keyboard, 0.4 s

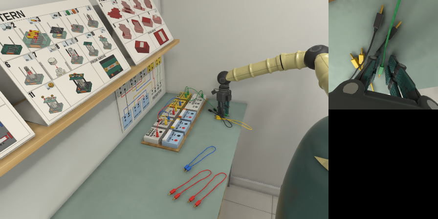R 338 805 1307, 3 100 -5, 82 0 58, 22. Base. Camera 1647, -3 51 86, 100 6 0

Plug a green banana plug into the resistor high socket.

> x22
